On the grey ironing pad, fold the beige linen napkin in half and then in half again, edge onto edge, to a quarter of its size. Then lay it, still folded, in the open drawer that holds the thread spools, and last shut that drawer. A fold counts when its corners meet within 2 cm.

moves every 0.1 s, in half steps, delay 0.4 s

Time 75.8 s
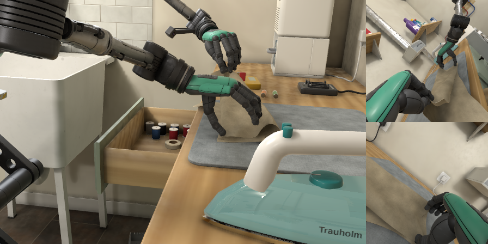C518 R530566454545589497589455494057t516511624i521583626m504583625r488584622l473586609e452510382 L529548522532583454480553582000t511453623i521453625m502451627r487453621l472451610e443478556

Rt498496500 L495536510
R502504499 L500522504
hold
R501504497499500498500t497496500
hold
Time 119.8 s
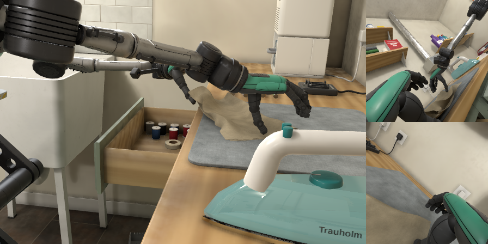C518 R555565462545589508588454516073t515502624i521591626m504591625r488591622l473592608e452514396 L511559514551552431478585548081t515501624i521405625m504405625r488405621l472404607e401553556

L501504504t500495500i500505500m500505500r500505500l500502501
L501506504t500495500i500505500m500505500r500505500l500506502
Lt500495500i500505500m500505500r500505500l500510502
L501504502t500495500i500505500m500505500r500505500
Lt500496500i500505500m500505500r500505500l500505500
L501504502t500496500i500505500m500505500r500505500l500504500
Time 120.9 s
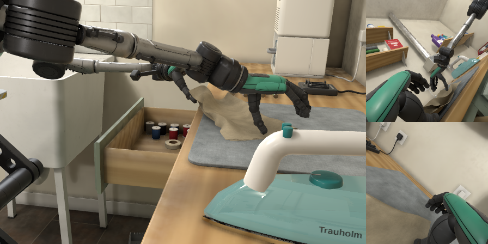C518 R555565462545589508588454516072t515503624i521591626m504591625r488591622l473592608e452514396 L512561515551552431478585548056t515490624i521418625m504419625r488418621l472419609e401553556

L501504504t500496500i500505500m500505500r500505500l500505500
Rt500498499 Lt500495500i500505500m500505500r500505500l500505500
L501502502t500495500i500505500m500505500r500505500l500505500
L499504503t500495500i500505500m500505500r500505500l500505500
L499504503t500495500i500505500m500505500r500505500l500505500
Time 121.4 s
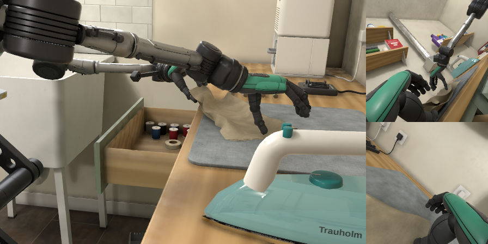C518 R555565462545589508588454516072t515504625i521591626m504591625r488591622l473592608e452514396 L512562515551552431478585548042t515484624i521426625m504427625r488426621l472427609e402553556

L501504502t500495500i500505500m500505500r500505500l500505500
L501502502t500495500i500505500m500505500r500505500l500506500
L501502502t500495500i500505500m500505500r500505500l501506500
L501504502t500495500i500505500m500505500r500505500l501506500
L501504502t500495500i500505500m500505500r500505500l500506500
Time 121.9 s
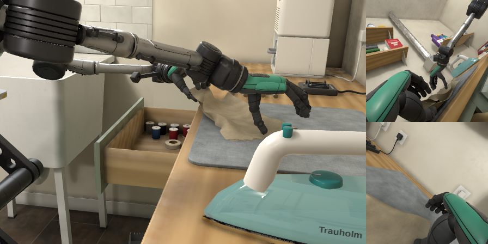C518 R555565462545589508588454516072t515503624i521591626m504591625r488591622l473592608e452514396 L511562516551552431478585548027t515476624i521434625m504435625r488434621l472435609e402553555

L501504502t500495500i500506500m500505500r500505500l500505500
L501502504t499495500i500506500m500505500r500505500l500506500
L500504504t499495500i500506500m500505500r500505500l500506500
Rt500498500 L499506503t500494500i500506499m500505500r500505500
L499506503t500494500i500506499m500505500r500505500
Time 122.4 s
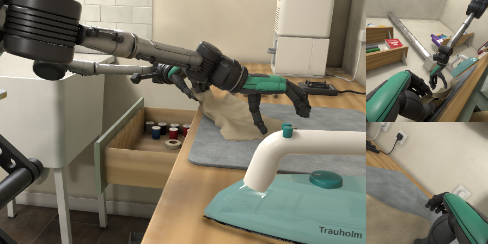C518 R555565462545589508588454516072t515503624i521591626m504591625r488591622l473592608e452514396 L512563516551552431478585548012t516469625i521442626m504443625r488442622l472445609e402554555

L499504503t500494500i500505499m500506500r500505500
L499504503i500504499m500503499r500504500
Lt502479493i498511496m500507497
Lt504463483i497519491m501511493
Lt506453473i497525487m501514491
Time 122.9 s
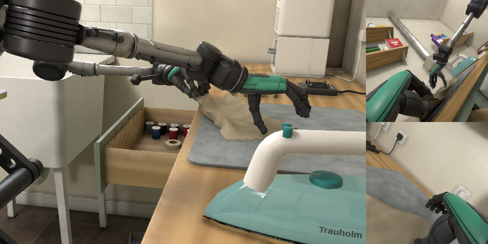C518 R555565462545589508588454516072t515503624i521591626m504591625r488591622l473592608e452514396 L511564517551552431478585548000t515464626i522448626m504449627r488450622l472451609e402554555

Lm501514492
Lt506455474
hold
hold
hold
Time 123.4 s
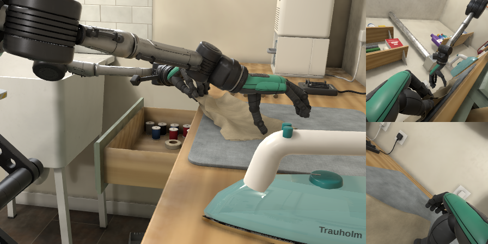C518 R555565462545589508588454516072t515503624i521591626m504591625r488591622l473592608e452514396 L511565518551552431478585548000t515462626i521449626m505450626r487451622l472451609e402554555

hold
L485502493500494500500
L467502487500488500500e446520482
L457502482500482500500
L457502482500480500500
L461502482498484501500
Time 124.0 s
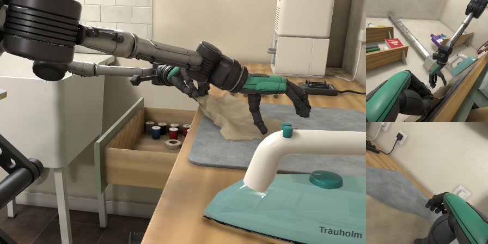C518 R555565462545589508588454516072t515503624i521591626m504591625r488591622l473592608e452514396 L511565517551552432478585548000t514462625i521449626m503450626r487451623l472451609e402554555

L470502488498488501500
L485500493500492500500
L495500498
Rt501498501
hold
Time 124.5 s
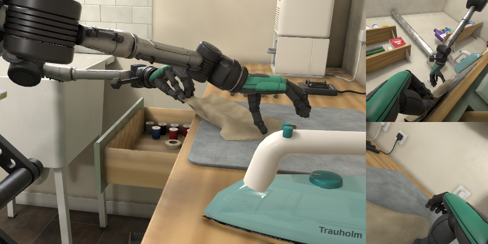C518 R555565462545589508588454516072t515503624i521591626m504591625r488591622l473592608e452514396 L501566513560552439471585544000t514462625i521449626m503450626r487451623l472451609e385558550

Lt506456475l500499500
L502500499t504473488i499509496m501500498r498489502l497490502
Rt500497499 L504502499t501511501i501477503m500472502r498467503l497470502
L506500498t500540500i500460501m500455499r498457500l498459498
L505498496t500549499i499456498m501462498r501469498l502467495
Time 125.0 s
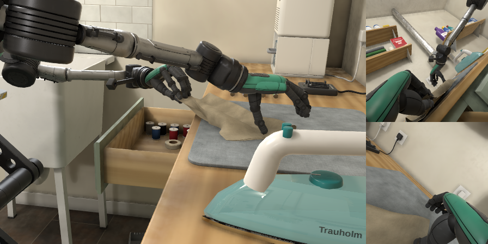C518 R555565462545589508588454516072t515503625i521591626m504591625r488591622l473592608e452514396 L500566512562552441470585544000t514462625i521449626m503450626r487451623l472451609e382558549

Lt500533498i499473497m502481498r503486497
L501502497t500511498m501492499r502491497l503491496
L503504497r501494498l502496498
Rt500497499 L505508496
L505510496l501500500
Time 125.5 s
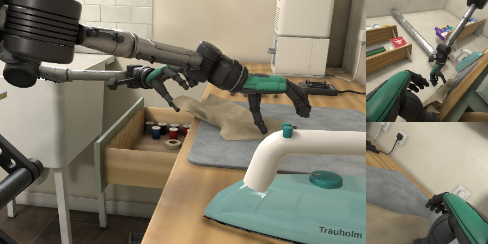C518 R555565462545589508588454516073t515503625i521591626m504591625r488591622l473592608e452514396 L501566512562552441470585543079t515500625i521406627m503406626r486408624l470408608e383558549

L506512498
L506514500
L504516500
L504516499
L506514498e506502500
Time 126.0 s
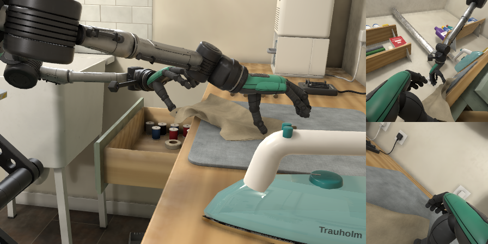C518 R555565462545589508588454516073t515503624i521591626m504591625r488591622l473592608e452514396 L502568511562552441470585543089t515505625i521401626m504401626r488401621l473403606e383559548

Rt500498500 L506516498e508502499
L506516500e507502497
L504514500
L503514501
Rt500499500 L501512504500502500500
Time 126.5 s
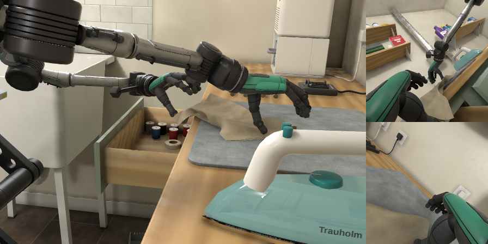C518 R555565462545589508588454516073t515503624i521591626m504591625r488591622l473592608e452514396 L503572511562552441470585543089t515505625i521401626m504401626r488401621l473403606e385560547

L503510507500506500500
L502508512498508501500
L499506515497510499500
L500502523497514499500
L502498529497518499500
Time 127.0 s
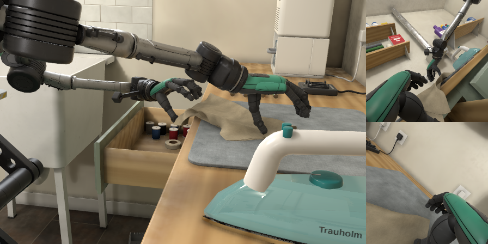C518 R555565462545589508588454516072t515503624i521591626m504591625r488591622l473592608e452514396 L504575512561552440471585544089t515505625i521401626m504401626r488401621l473403606e387561546

Rt500499501 L506496534498520501500
L510496537496524501500
L514494537496526500500
L519492533496526500500
L521488526497524499500
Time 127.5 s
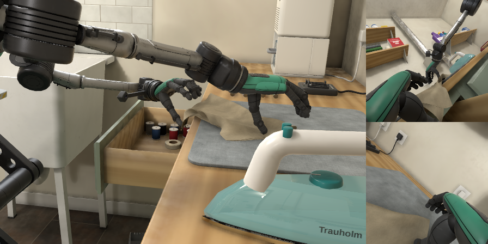C518 R555565462545589508588454516072t515503624i521591626m504591625r488591622l473592608e452514396 L504576517554550432477586545089t515505625i521401626m504401626r488401621l473403606e393560548

Rt500498499 L520488518498520501500
L517490511498516501500
L513494506498512501500
L508496504
hold
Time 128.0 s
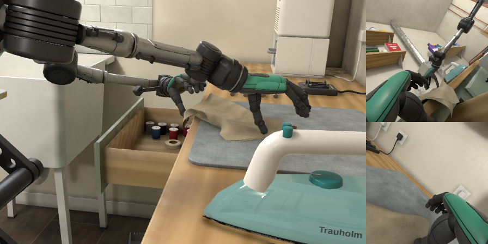C518 R555565462545589508588454516072t515504625i521591626m504591625r488591622l473592608e452514396 L507574525540547421487588546089t515505625i521401626m504401626r488401621l473403606e410556551

Rt501498500
hold
R500498500
R497480503
R493462511e502492493
R479456536500496500500t499500500e501496497
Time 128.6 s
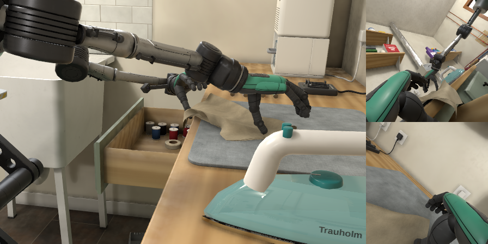C518 R555565462545589508588454516072t515503624i521591626m504591625r488591622l473592608e452514396 L509572527532546418490588546089t515505625i521401626m504401626r488401621l473403606e419553551

R460468560500492500500t499501500
R447482580500490500500
R441492586500488500500
R438500590500488500500
R439500589500488500500
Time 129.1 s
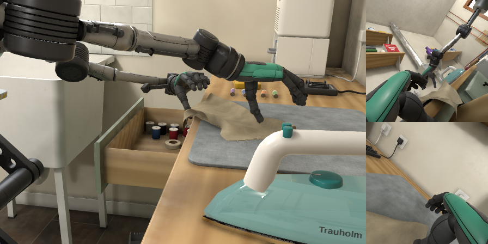C518 R552559467545589509587454517074t515502624i521591626m504591625r488591622l473592608e452513395 L509572527533546418490588546089t515505625i521401626m504401626r488401621l473403606e419553551

R445500581500490500500
R448502573500490500500
R457508563500492500500
R466516551500494500500
R475524537
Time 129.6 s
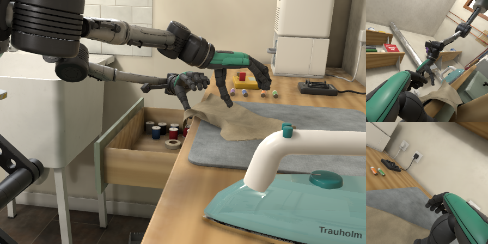C518 R536557489544589514585454526073t515502624i521591626m504591625r488591622l473592608e452513402 L509572527533546418490588546089t515505625i521401626m504401626r488401621l473403606e419553551

R483526523
R492518512
R497506503
hold
hold
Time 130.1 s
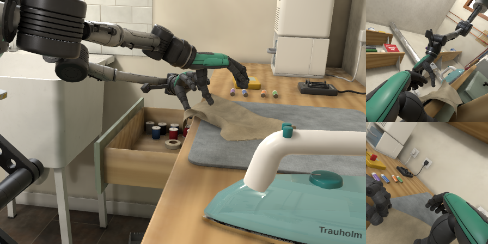C518 R527561503543589516584454531073t515502624i521591626m504591625r488591622l473592608e451515410 L509572527533546418490588546089t515505625i521401626m504401626r488401621l473403606e419553551

R500500500
R500506500
R500514500
R500516500
R500512500
R497508499
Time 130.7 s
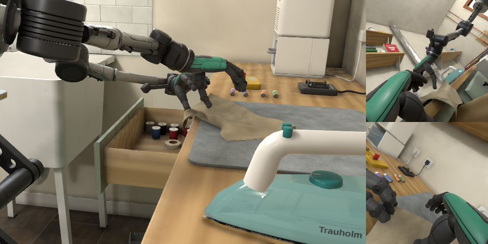C518 R526563504543589516584454530073t515502624i521591626m504591625r488591622l473592608e450516412 L509572527533546418490588546089t515505625i521401626m504401626r488401621l473403606e419553551

hold
R500506500
R503504501t501499500
R505504502t501498500
R508504505
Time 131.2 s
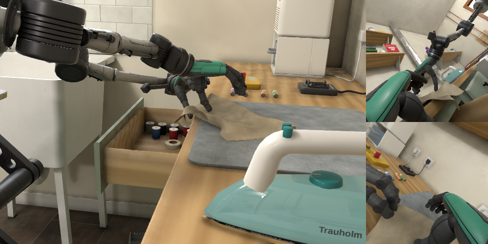C518 R526565504543589516584454531072t514503624i521591626m504591625r488591622l473592608e450517412 L509572527533546418490588546089t515505625i521401626m504401626r488401621l473403606e419553551

R512504510
R515504511
R516504513t502501501
R515504511502500499500
R512504508t503502501
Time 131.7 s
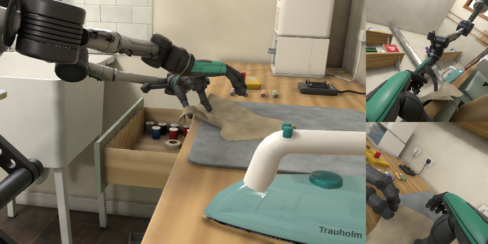C518 R527565504543589516584455531073t514502624i521591626m504591625r488591622l473592608e449517413 L509572527533546418490588546089t515505625i521401626m504401626r488401621l473403606e419553551

R509504507
Rt503502500
hold
hold
hold
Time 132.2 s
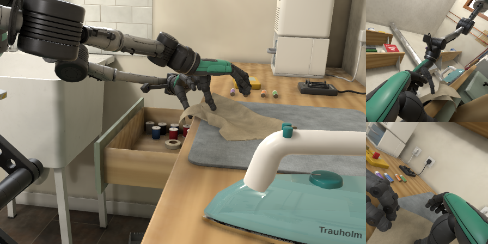C518 R530565507542589516584455531074t514501625i521591626m504591625r488591622l473592608e448517418 L509572527533546418490588546089t515505625i521401626m504401626r488401621l473403606e419553551

hold
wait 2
R502480499
R505458492
R511452462499504498500t500501500
R516464430500508500500t499500500
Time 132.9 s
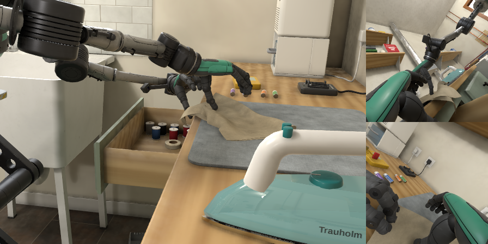C518 R531565507542589516584455531073t515503624i521591626m504591625r488591622l473592608e448517419 L509572527533546418490588546089t515505625i521401626m504401626r488401621l473403606e419553551

R522480404500510500500
R524492393500512500500t499499500
R525500390500512500500
R524502393500512500500
R520502401500512500500
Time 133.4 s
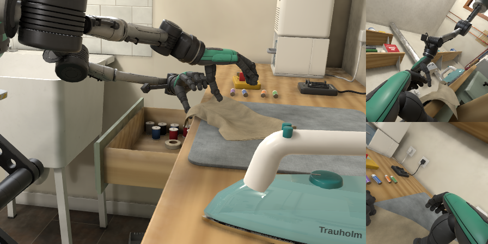C518 R533557498543589514585454528072t516503625i521591626m504591625r488591622l473592608e451513411 L509572527533546418490588546089t515505625i521401626m504401626r488401621l473403606e419553551

R517506410500510500500
R516518430500508500500
R514530448
R511534466
R508530476
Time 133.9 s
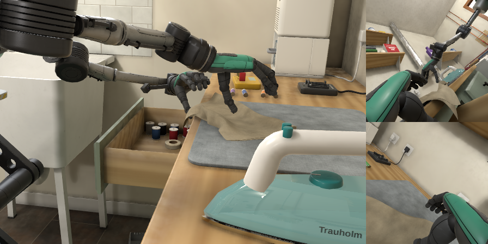C518 R539557471545589510587454518073t516503625i521591626m504591625r488591622l473592608e453511390 L509572527533546418490588546089t515505625i521401626m504401626r488401621l473403606e419553551

R502518489
hold
R500500500
hold
R500500500
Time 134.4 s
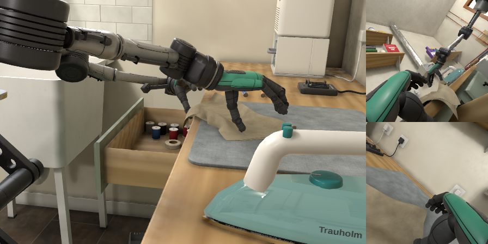C518 R542564460545589509587454516073t515503625i521591626m504591625r488591622l473592608e451514383 L509572527533546418490588546089t515505625i521401626m504401626r488401621l473403606e419553551

R500500500
R500502500
R500504500
R500504500
R500504500
R500504500
R500506500
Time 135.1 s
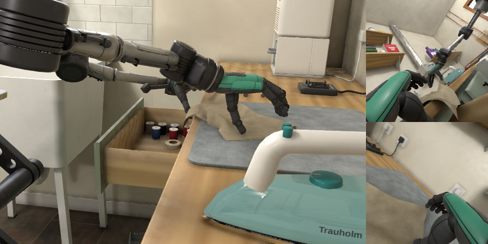C518 R542565459545589509587454516073t515503625i521591626m504591625r488591622l473592608e451514383 L509572527533546418490588546089t515505625i521401626m504401626r488401621l473403606e419553551

Rt499500500
R500506500
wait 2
L503500486500502500500e501498502
L507500472e501500497
Rt500498499 L508498459499504498500
L505498451
L503498452497504499500
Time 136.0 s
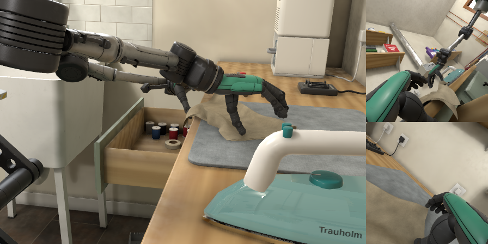C518 R542565460545589509587454516072t515504625i521591626m504591625r488591622l473592608e451515383 L509572527533546418490588546089t515505625i521401626m504401626r488401621l473403606e419553551

L500496455
L499490464
L498484471
Rt500498501 L497478482
L499472492
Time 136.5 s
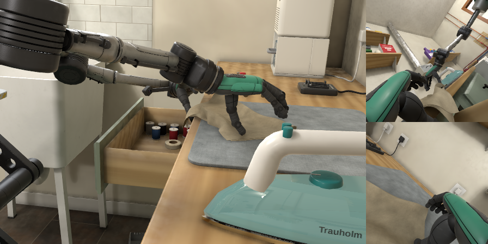C518 R542565460545589509587454516072t515503624i521591626m504591625r488591622l473592608e451515383 L510572516530545416492589545089t515505625i521401626m504401626r488401621l473403606e419555548

L499468498
L502466499e495492515
L502468499
L502472499
L504478500
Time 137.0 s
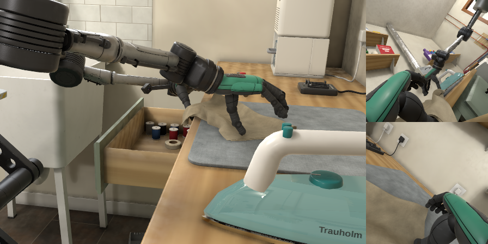C518 R542565460545589509587454516072t515503624i521591626m504591625r488591622l473592608e451515383 L510568510530545416493589545089t515505625i521401626m504401626r488401621l473403606e416556548

L505482502
Rt500497499
hold
hold
Rt500497500
